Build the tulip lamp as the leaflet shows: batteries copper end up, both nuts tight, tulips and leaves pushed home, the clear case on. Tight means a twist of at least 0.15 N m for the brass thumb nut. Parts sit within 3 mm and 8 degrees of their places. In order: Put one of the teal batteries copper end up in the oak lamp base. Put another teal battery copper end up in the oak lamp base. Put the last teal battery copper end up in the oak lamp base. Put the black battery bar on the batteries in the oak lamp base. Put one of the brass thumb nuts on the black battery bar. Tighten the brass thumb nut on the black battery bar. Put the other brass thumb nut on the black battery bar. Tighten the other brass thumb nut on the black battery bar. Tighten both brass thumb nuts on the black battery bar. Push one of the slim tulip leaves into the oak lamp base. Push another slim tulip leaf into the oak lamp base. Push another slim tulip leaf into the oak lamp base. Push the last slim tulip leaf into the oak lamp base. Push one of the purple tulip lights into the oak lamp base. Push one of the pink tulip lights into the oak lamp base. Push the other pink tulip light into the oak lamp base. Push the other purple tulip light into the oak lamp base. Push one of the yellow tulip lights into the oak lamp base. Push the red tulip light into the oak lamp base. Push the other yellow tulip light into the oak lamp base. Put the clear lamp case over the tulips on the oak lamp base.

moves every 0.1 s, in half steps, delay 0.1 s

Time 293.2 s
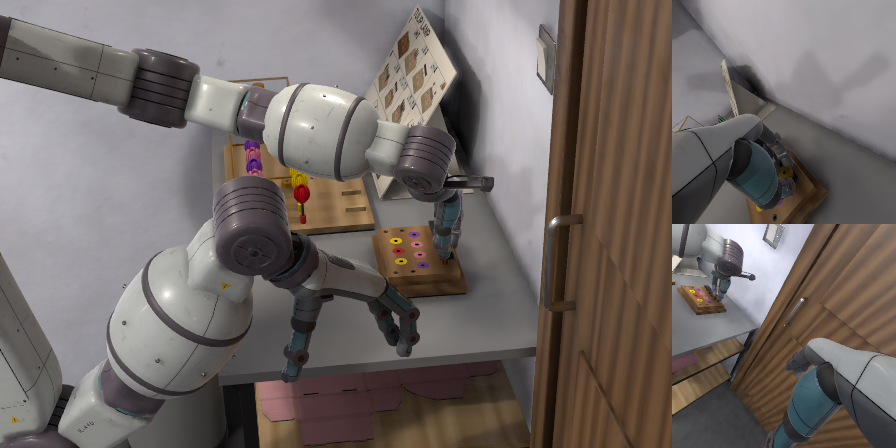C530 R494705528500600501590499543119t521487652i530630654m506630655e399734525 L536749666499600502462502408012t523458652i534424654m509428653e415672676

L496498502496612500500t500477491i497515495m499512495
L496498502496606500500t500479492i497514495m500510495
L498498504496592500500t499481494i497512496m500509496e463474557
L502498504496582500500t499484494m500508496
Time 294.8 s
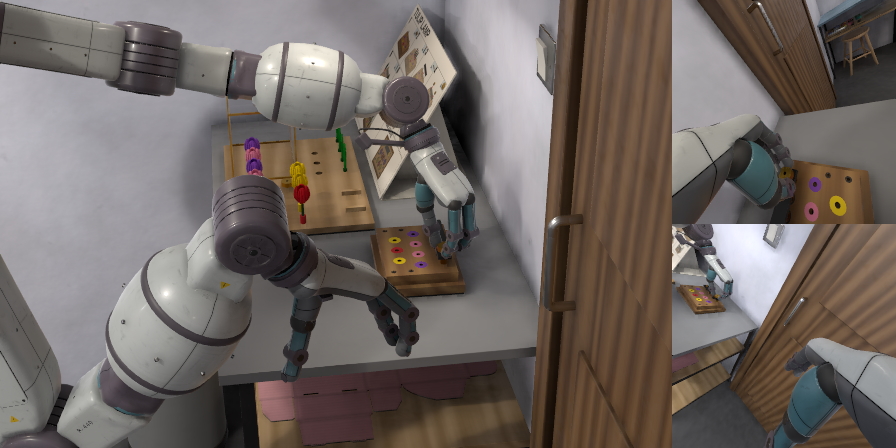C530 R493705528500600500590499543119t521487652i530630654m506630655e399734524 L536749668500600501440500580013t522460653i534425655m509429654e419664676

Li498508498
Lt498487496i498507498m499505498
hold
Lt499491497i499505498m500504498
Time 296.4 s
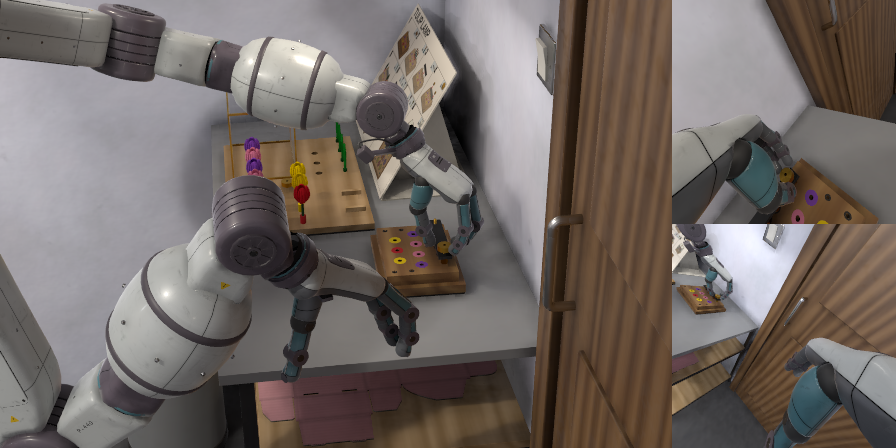C530 R494705528500600501590499543119t521487652i530630654m506630655e399734524 L536747667499600500403499524024t522465653i535420655m509422653e404662695

L496502498502444498500
L496502498502440500500
L498500498500436500500m500501500
L498500496502426500500m500503500e514522473
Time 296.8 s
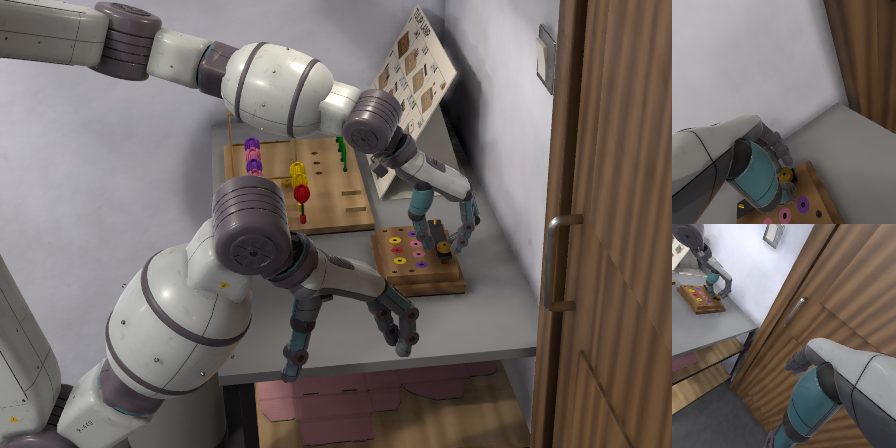C530 R494705528500600501590499543119t521487652i530630654m506630655e399734524 L535747667499600500402499483025t522465653i535420655m510420654e403665695

L500502496502414500500
L500504496502402500500m499505500e546526434
L501506494502390500500m499505499
L505504494504386502500e578516389
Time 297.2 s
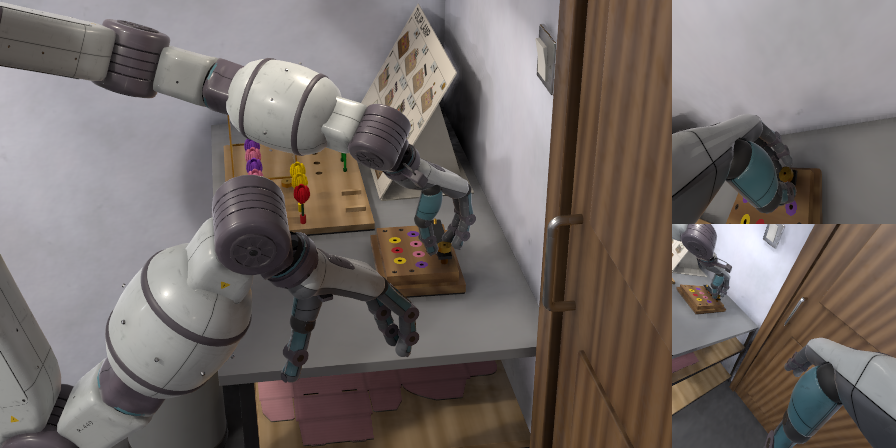C530 R493705528500600500590500543119t521487652i530630654m506630655e399734524 L535748667501600499432499427024t522465653i535420655m509422655e411670683

L505506494504386504500
L504504496504394502500
L502502498504410502500
L498504500504426504500m500504498e571462376
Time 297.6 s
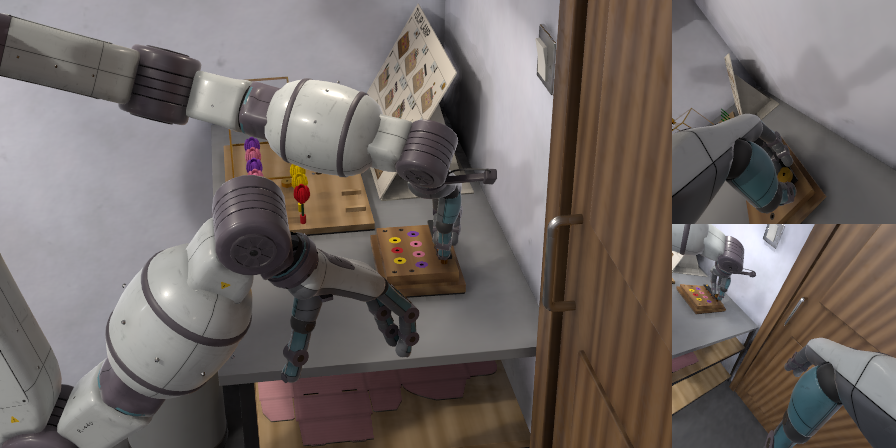C530 R494705528500600500590499543119t521487652i530630654m506630655e399734524 L536748667502600499504499400023t522465653i535420655m509423654e427670658

L496502500502450504500
hold
L498502498502496502500m500502499
hold
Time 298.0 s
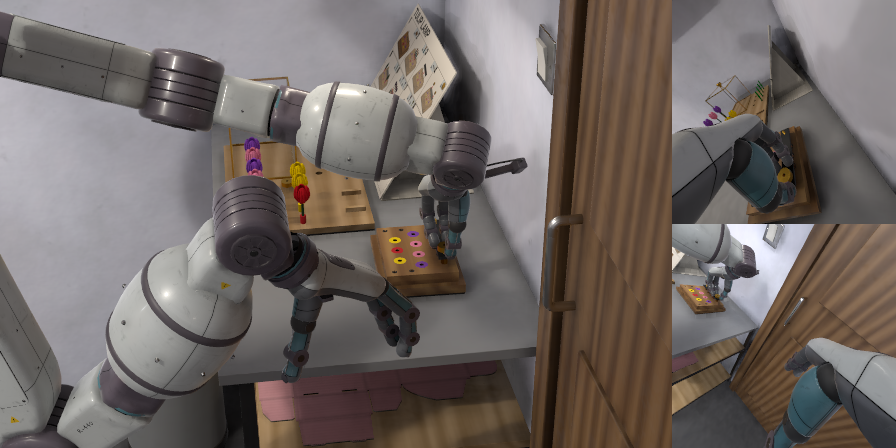C530 R494705528500600500590500543119t521487652i530630654m506630655e399734524 L536749667500600500532500405023t522465653i535420655m509424653e433666647

Li499501500m500499500
L498500500t500496500i499504500m500498501
L494500501500504500500i499505500
L494500501500508500500t500496500i500505500
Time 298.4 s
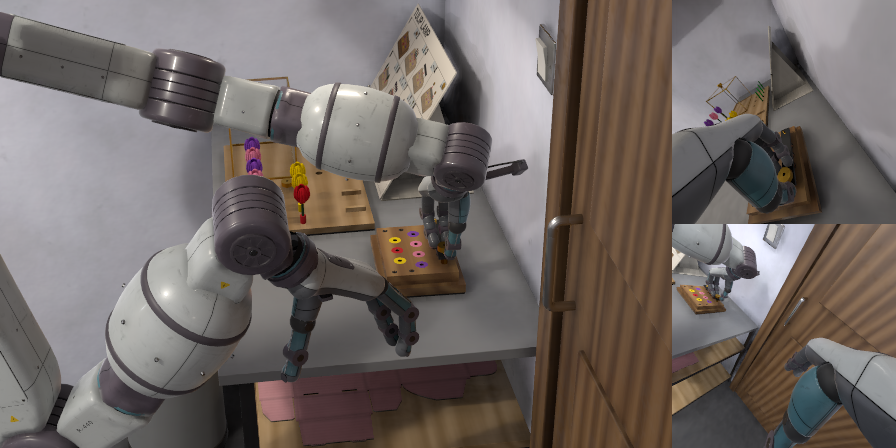C530 R494705528500600501590499543119t521487652i530630654m506630655e399734524 L536748667500600501531501405021t522463653i534422655m509423654e433666648

L496500502500508502500t499499500i500501500
L500500500500522502500t500491498i499504499m500504499
L500500498500540500500t501480494i498509497m499509497
L498502498500566500500t503476492i498512496m499511496e444516603
